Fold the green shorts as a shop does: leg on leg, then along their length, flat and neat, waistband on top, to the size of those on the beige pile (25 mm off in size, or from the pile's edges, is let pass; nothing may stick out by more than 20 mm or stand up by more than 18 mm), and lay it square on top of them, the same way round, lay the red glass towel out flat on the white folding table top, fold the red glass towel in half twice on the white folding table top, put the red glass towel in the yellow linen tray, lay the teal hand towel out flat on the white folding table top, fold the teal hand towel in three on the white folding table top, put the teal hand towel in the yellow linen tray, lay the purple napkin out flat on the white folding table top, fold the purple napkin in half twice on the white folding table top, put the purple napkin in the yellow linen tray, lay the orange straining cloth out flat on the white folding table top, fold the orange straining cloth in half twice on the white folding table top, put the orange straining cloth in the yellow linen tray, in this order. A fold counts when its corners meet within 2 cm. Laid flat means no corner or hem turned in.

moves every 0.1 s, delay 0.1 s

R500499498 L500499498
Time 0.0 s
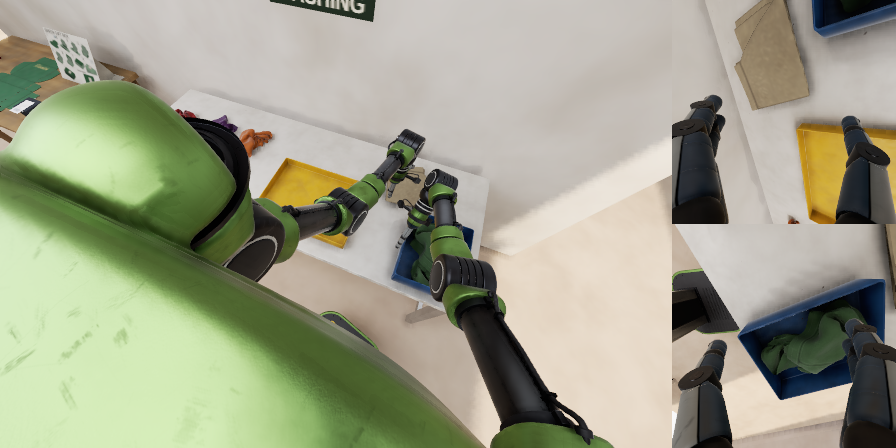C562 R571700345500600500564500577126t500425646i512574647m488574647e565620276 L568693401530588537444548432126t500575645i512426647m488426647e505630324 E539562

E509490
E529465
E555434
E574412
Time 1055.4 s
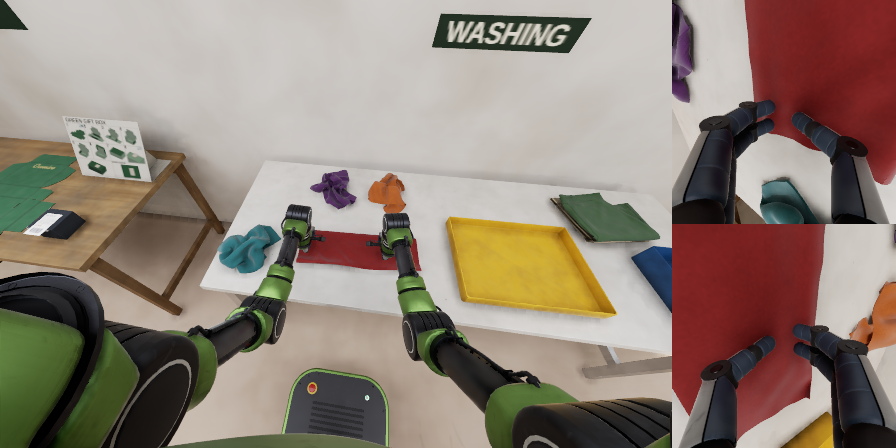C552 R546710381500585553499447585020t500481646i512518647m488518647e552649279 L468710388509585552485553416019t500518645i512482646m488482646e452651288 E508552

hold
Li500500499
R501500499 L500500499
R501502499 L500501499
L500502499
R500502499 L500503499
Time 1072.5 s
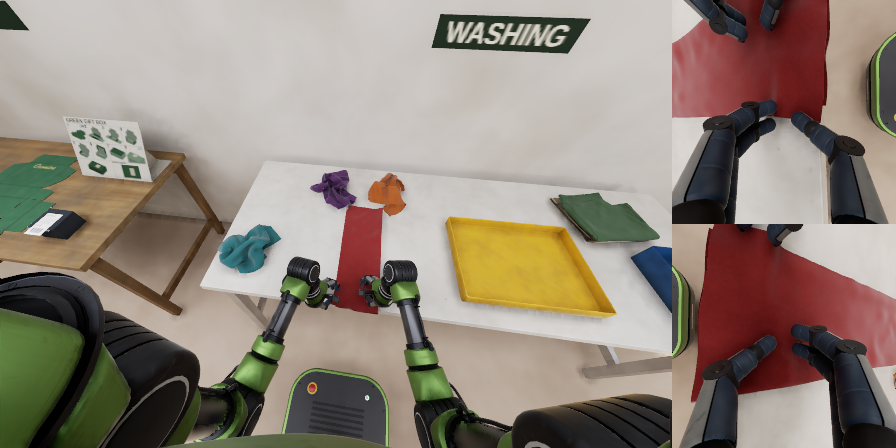C552 R525711334465582545496450587016t500483646i512516646m488516647e554661238 L495711329545582535474549417016t500517646i512484647m488484647e443661244 E508552

R500502499 L500504499
R500502499 L500504499
R500502499 L500503499
R500502499 L500503499
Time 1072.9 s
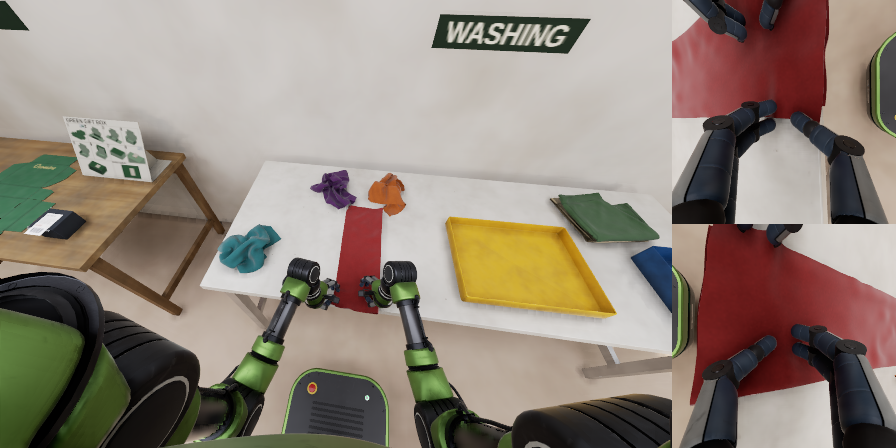C552 R525712334465582546496450587016t500483645i512516646m488516647e554661238 L495712329545582535474549417015t500516645i512484647m488484647e443661244 E508552

Lt500502500
L500502500t500503501
Lt500504501
Rt500498501 Lt500505502
Lt500506502
Rt500497501
Lt500506502
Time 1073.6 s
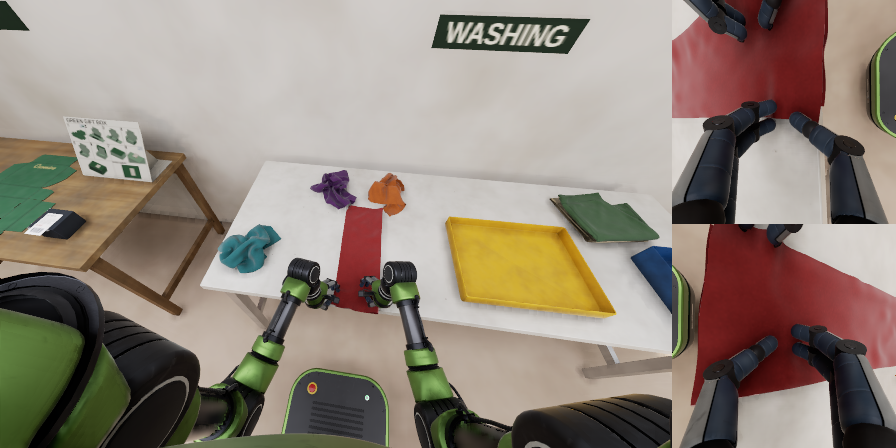C552 R525712334465582545496450587015t500484645i512516646m488516647e554661238 L495712330545582535474549417014t500515645i512484647m488484647e443661244 E508552

L501501499t500507502
Rt500496501 L503501499
L505501498t500507502
L506501498t500507502
L506501497t500507502
L506501498
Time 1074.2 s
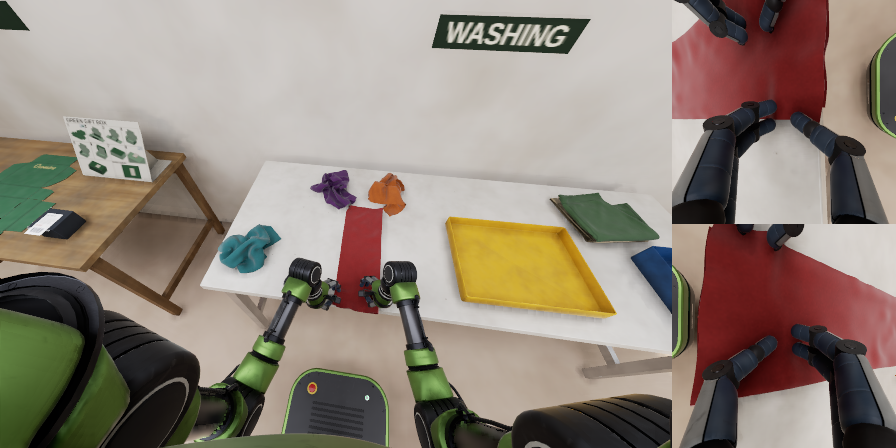C552 R525712334465582545496450587015t500484645i512516646m488516647e554661238 L496712330545582535474549417015t500516645i512484647m488484647e444661244 E508552

Rt500496502 L506502498t500507503
L506502498
L506502498t500507503
L507502498
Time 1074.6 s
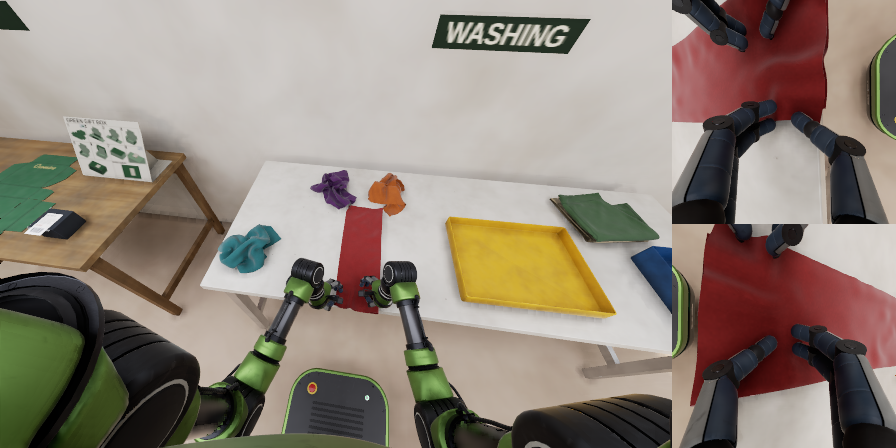C552 R525712334465582545496450587015t500484645i512516646m488516647e554661238 L498712329545582535474549417016t500516645i512484647m488484647e444661245 E508552

Rt500495501 L507502498t500508502
L506502498
hold
L503502499t500508502
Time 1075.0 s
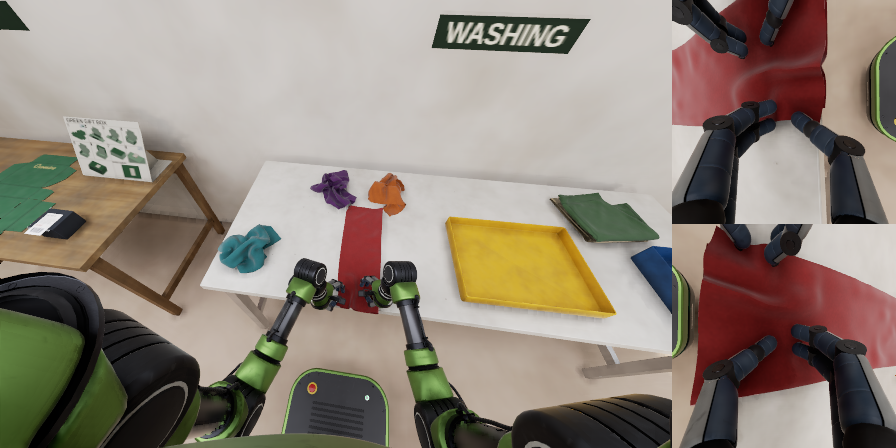C552 R525712334465582546496450587016t500483645i512516646m488516647e554661238 L500712329545582535474549417016t500517645i512484647m488484647e444661245 E508552

L502502499
hold
Lt500508502
hold
Rt500495502
L499501499
L497501499
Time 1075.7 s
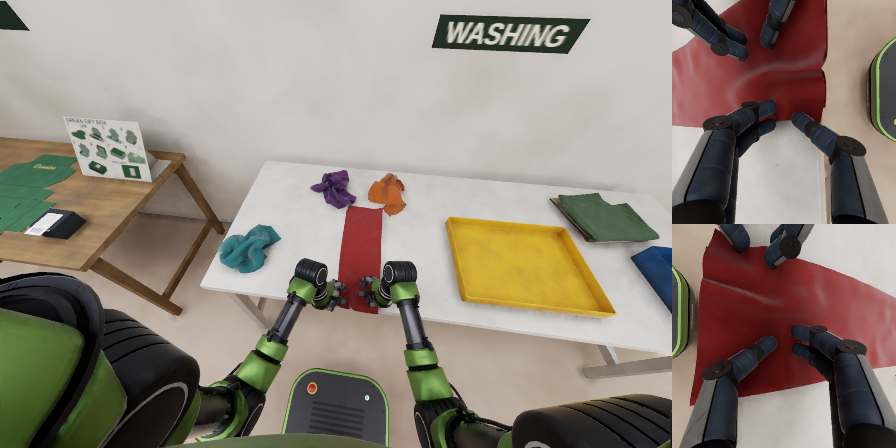C552 R525712334465582546496450587016t500483645i512516646m488516647e554661238 L500712329545582535474549417016t500517645i512484647m488484647e444661245 E508552

L495501500
L493501500
R499502499 L492501501
L491501501
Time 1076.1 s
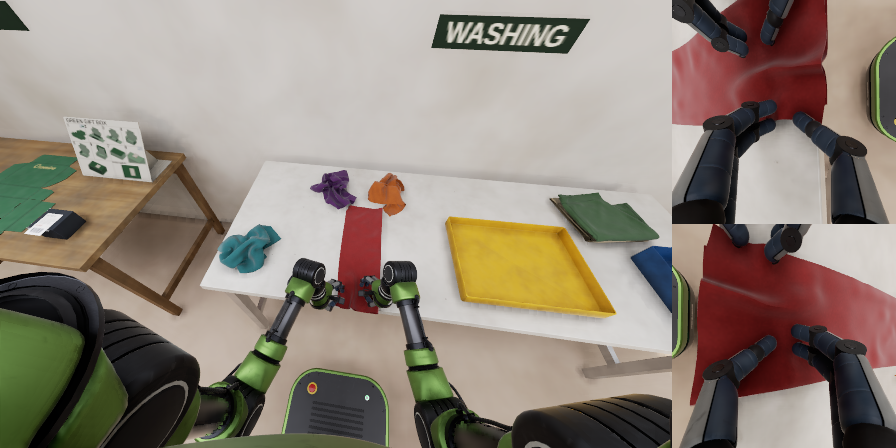C552 R525712334465582546496450587016t500483646i512516646m488516647e554661238 L498712329545582535474549417018t500519646i512484647m488484647e443661245 E508552

Rt500494501 L492502501t500506502
L492502500t500505502
L493502500
L494502500t500504502
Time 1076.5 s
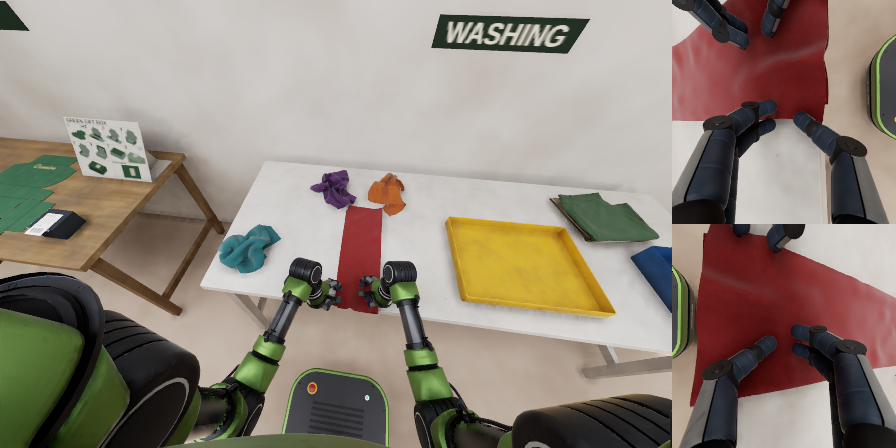C552 R524712334465582546496450587016t500483645i512516646m488516647e554661238 L496711329545582535474549417018t500519646i512484647m488484647e443661244 E508552

hold
Lt500504501
hold
Lt500504501
Rt500494502 Lt500504501
L498501499501500500500
L497498499502501500500
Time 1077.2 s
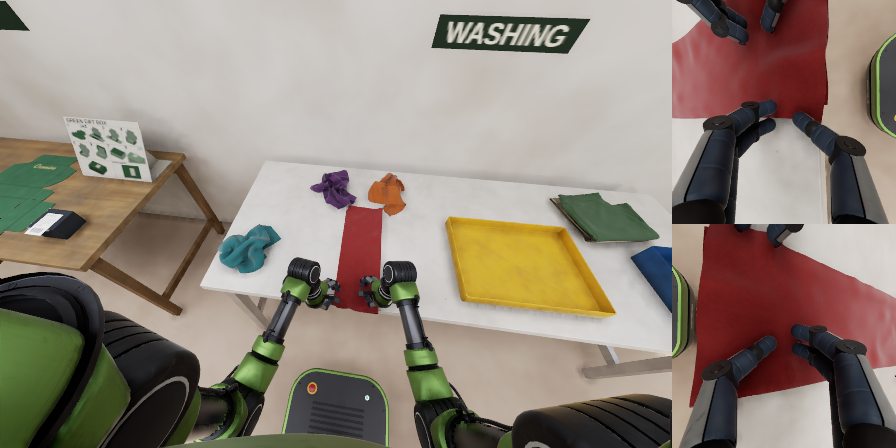C552 R524712334465582546496450586016t500483645i512516646m488516647e554661238 L495712330545582535474549417017t500518646i512484647m488484647e443661244 E508552

R500501498 L496495498504502499500t500505501i500498500m500498500
R500501497 L492492497507505498500t500505500
R500502496 L489491495510506496500t500505499i500497499m500497499
R499502495t500495502 L486493492511507496500t500500499m500498500
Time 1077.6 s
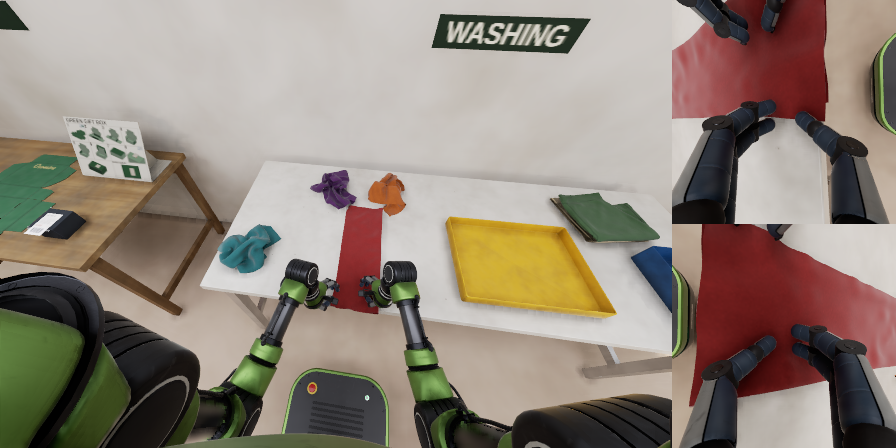C552 R525711334465582546496450587016t500483645i512516646m488516647e554661238 L494710329547580537473553420022t500522647i512483647m488483647e443661241 E508552

R499502495 L486495489511507496500t500499499i500497500m500497500
R499502495 L485497487510506496500i500498500
R499502495 L486499487510506497500t500500499i500497500m500497500
R499502494 L486500486511506497500t500501500
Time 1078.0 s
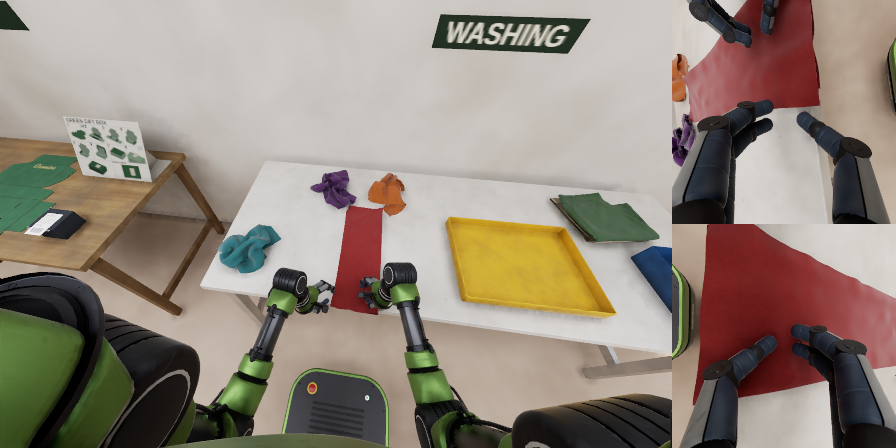C552 R525712333465582546496450586015t500483645i512516646m488516647e554661237 L489708326554573542469564430026t500523646i512480647m488480647e440659232 E508552

R499501494 L487500486512506496500t500503500i500497500m500497500
R499501493 L490500486513506496500m500497500
R500501492t500493503 L493502488515507496500t500504500i500496500m500496500
R500502492t500493502 L496505490516507496500
